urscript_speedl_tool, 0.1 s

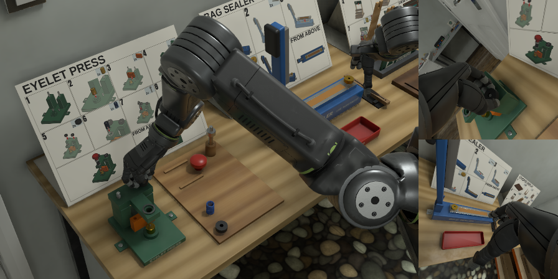R 339 660 910, 0 100 0, -5 0 100, 81, tips 13 -10 103, 18 89 104, 3 89 105, -11 90 102, -24 88 86. L -138 830 763, 0 100 -1, 89 0 46, 18, tips 14 -23 104, 19 -53 106, 4 -54 105, -8 -35 47, -18 -35 43. Base. Camera 939, 1 68 73, 100 -1 0

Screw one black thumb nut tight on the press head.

speedl(in_tool([0.000, 0.000, 0.000, 0.00, 0.00, 0.00]), a=5) # right
rq_move(0) # right
set_thumb([0.000, 0.000, 0.000]) # right
set_index([0.000, 0.000, 0.000]) # right
set_middle([0.000, 0.000, 0.000]) # right
set_ring([0.000, 0.000, 0.000]) # right
set_little([0.000, 0.000, 0.000]) # right
speedl(in_tool([0.004, 0.002, 0.000, 0.05, -0.07, 1.07]), a=5) # left
rq_move(245) # left
set_thumb([0.000, 0.000, 0.000]) # left
set_index([0.000, 0.000, 0.000]) # left
set_middle([0.000, 0.000, 0.000]) # left
set_ring([0.000, 0.000, 0.000]) # left
set_little([0.000, 0.000, 0.000]) # left
set_base([0.000, 0.000, 0.00])
